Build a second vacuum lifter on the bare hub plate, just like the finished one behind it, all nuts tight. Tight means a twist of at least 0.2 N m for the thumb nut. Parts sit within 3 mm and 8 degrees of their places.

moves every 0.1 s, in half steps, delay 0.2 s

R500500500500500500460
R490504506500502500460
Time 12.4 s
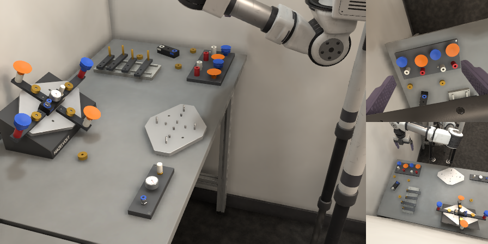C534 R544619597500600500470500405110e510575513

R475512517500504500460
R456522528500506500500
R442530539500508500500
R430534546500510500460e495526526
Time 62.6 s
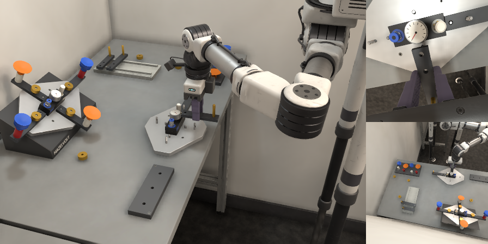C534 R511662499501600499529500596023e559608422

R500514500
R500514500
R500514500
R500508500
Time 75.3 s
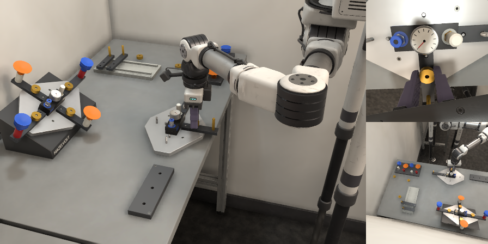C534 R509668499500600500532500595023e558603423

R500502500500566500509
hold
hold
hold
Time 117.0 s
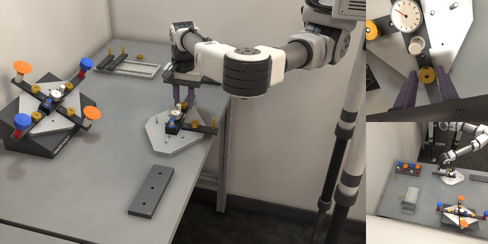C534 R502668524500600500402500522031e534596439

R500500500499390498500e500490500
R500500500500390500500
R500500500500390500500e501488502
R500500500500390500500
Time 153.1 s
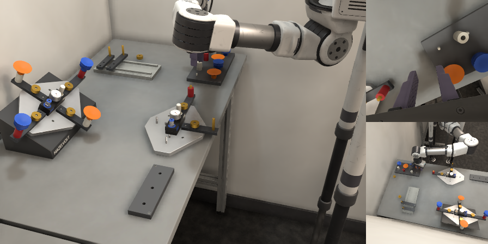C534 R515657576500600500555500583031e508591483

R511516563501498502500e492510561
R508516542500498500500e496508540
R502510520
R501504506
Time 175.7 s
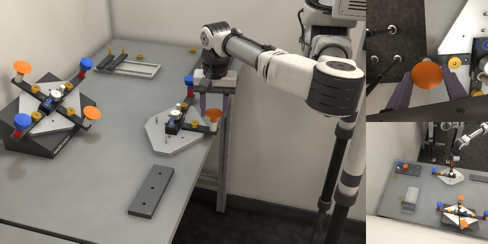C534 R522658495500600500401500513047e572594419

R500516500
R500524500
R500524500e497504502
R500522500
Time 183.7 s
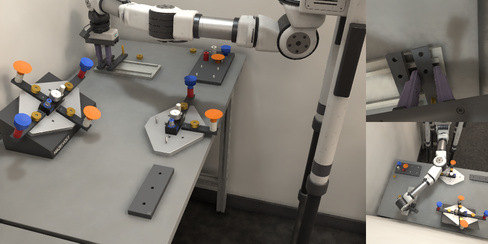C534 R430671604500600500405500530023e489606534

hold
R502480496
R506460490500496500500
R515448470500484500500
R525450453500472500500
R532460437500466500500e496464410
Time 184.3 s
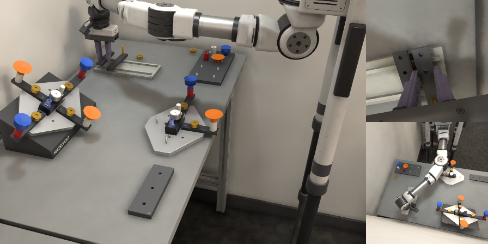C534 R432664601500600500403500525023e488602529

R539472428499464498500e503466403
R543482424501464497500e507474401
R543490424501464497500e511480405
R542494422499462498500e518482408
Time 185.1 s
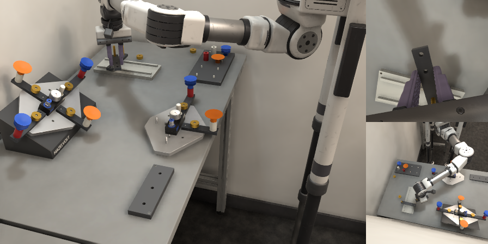C534 R448656569499600500404499472023e493591489

R542498422499462498500
R545498423499464498500
R544498421500464500500
R542498422500464500500e552482430
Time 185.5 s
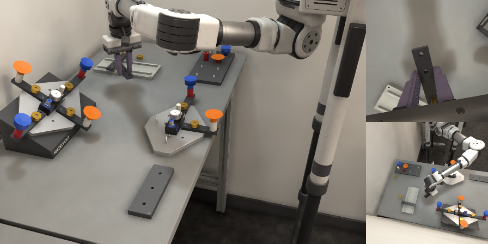C534 R456656554500600500414500449023e499589476

R542496422501464497500e555480435
R542496422501464497500
R540498423500464500500
R541498425500462500500
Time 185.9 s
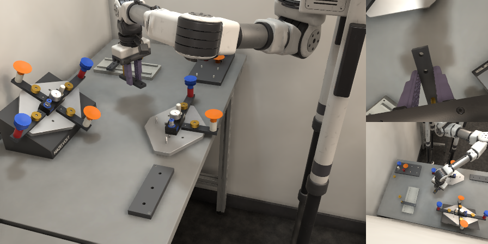C534 R466655535500600500433500426023e513585457

R543500424499464498500e567484449
R542502422499464498500e571484451
R539504428499466498500e569492455
R531510442500472500500e557496467
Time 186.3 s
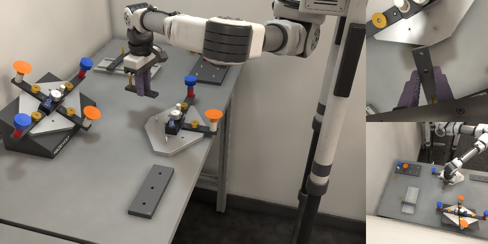C534 R474655518500600500456500410023e528582445

R522514459500480500500
R512508477500488500500
hold
R500500500
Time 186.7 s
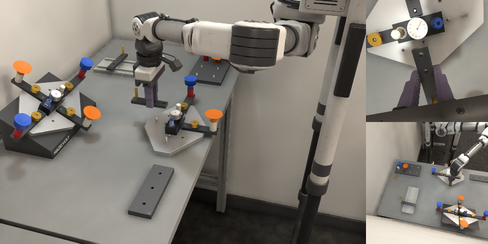C534 R479657509500600500470500405023e536582440

hold
R500502500
R500516500
R500532500
R500536500
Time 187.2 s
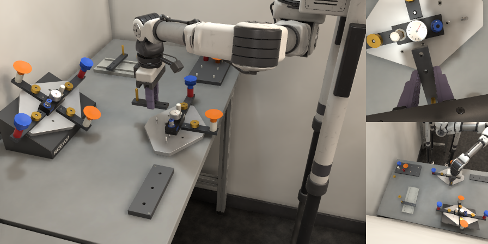C534 R479657508500600500471500404023e537582439

R502530499
R502520499
R500514500
R500514500
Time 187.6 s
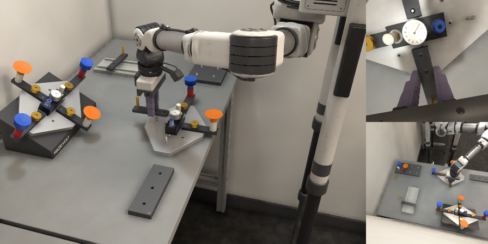C534 R479664508500600500471500404023e536586439

R500514500e495500503
R500508500
hold
R500500500
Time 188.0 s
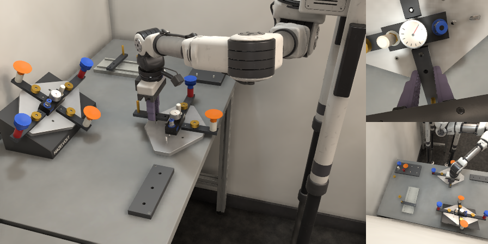C534 R480668508500600500471500404023e535587439

hold
hold
R500506500
R500514500
R500516500
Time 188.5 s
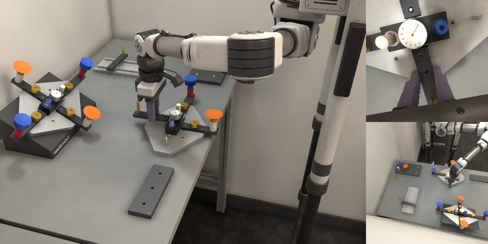C534 R480668508500600500471500404023e535587439

R500516500
R500516500
R500516500
R500506500
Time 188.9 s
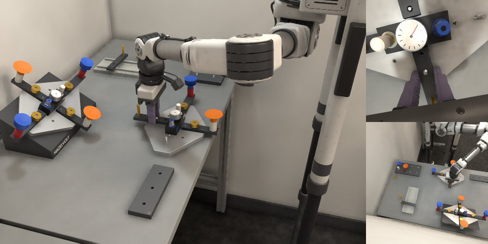C534 R480671508500600500471500404023e534588439

R500502500
hold
hold
R500502500499500498510
hold
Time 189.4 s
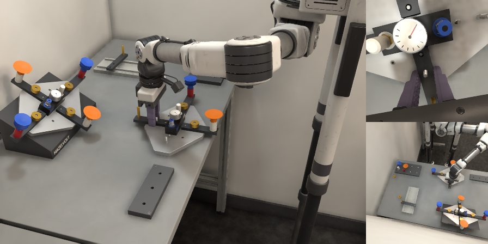C534 R480672508500600500471500404023e534589439

hold
hold
hold
hold
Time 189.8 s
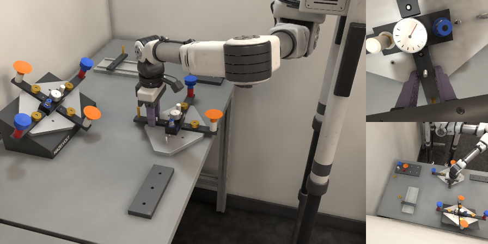C534 R480673508500600500471500404033e534589439

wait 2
R500478500
R499456505500498500503
R492438521500488500500e495464512
R482434541500474500500e478460525
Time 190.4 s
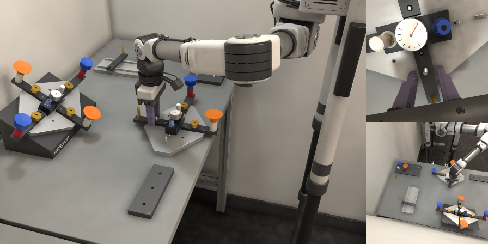C534 R479669508500600500471500404033e534589439

R473446560500466500500e454466541
R467466575500462500500e441476549
R463482582500460500500e431486559
R460494586500460500500e428498563
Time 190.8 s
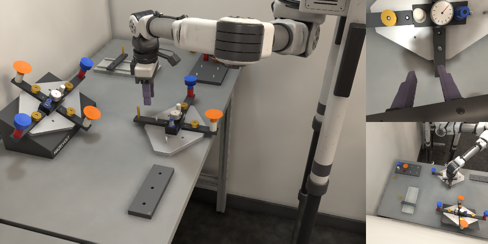C534 R475657518500600500491500400036e529581444

R461500588500462500500e428526559
R463504587500462500500e432532558
R463506587500462500500e437518567
R463506587501460502500e444504575
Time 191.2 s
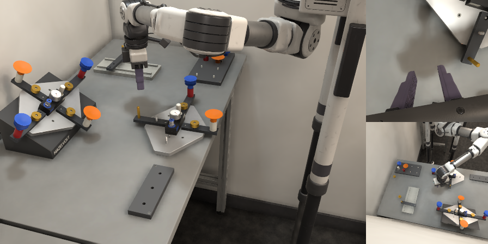C534 R466656540501600500524499403036e510583461

R463506587501460502500e451504575
R462506585501462502500e454506580
R461506588501462502500e458508583
R463504587500462500500e464506584
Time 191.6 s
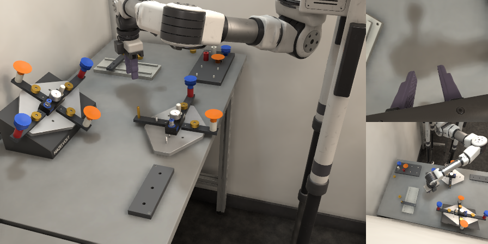C534 R459658559501600500551499414036e499585478

R463504587500462500500
R462504585501460502500
R462508585501460502500
R462508585501462502500
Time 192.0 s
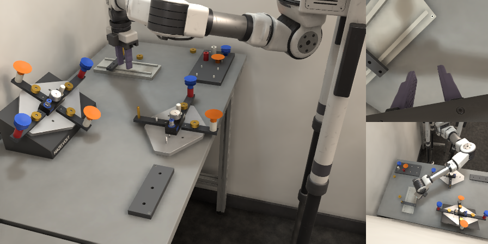C534 R452658575501600500571499430036e493586492

R463510587501462502500e487516596
R464512581501464502500e493514595
R470516567501470502500
R478518545501476502500
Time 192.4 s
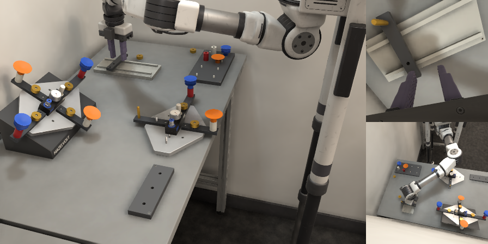C534 R444660594501600500589499453036e489590512

R488512523
R495504508500496500500
hold
hold
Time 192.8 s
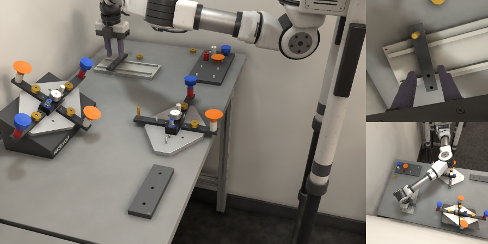C534 R441663603500600500594500466036e489594525

R499518498
R499534498501502502500
R499536498
R499526498
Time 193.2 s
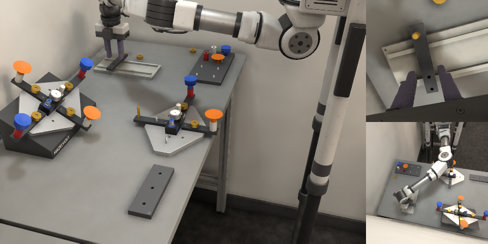C534 R441666602501600500594499467036e489595526

R500514500
R500504500
hold
R500500500500500500464
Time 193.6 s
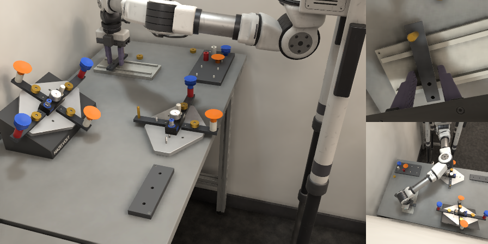C534 R440670602500600500594500466036e488598525

hold
R500500500
hold
hold
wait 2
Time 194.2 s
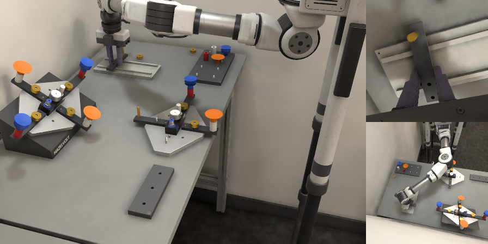C534 R440670602500600500594500466023e488598525

hold
R502480496500502500500
R505458488500510500500
R514446464500530500500e502462457
R525448439500552500500e503458431
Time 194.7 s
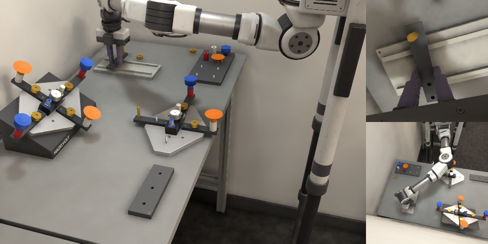C534 R441666601500600500593500463023e488596524

R533460418500564500500e509464404
R539474405499570498500e514474394
R542486398499574498500e519484391
R544492397499574498500e527490391
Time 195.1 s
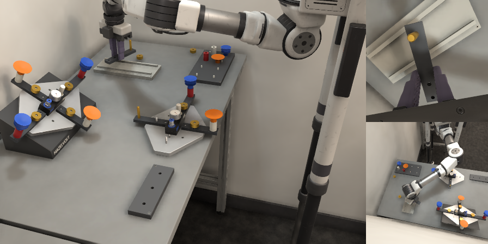C534 R447658585499600500568501427023e490588505

R544496397499574498500e531496396
R543498396499574498500e538496399
R543500396499574498500e545498399
R541498397499574498500e550504403
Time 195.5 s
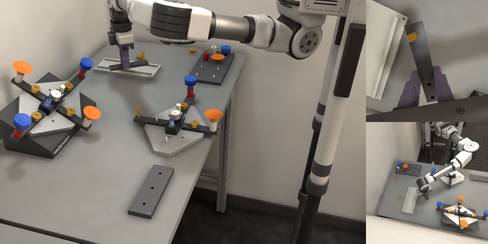C534 R456656563499600500520500402023e497586481

R541498397499574498500e556504406
R542498398500574500500e563508410
R544498397500572500500e571508412
R543498396499572498500e575508419
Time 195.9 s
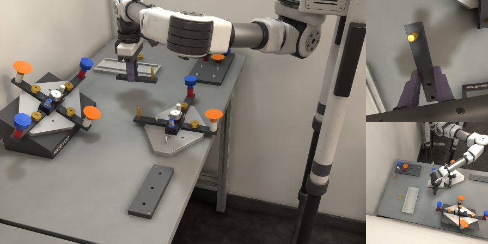C534 R463656543499600500472500404023e505587466

R541498397499574498500e579510426
R542496398499574498500e584514430
R542498398499572498500e590514433
R542498398500572500500e592514443
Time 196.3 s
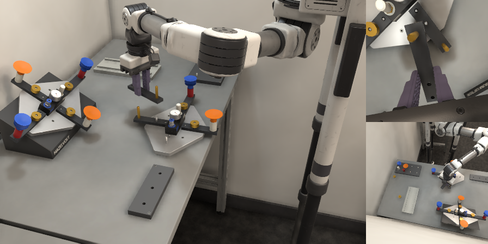C534 R472656521499600500426500433023e522589448

R542498398500574500500e599518447
R541498399500574500500e596518458
R538502403499570498500e593518464
R536506411499564498500e584518474
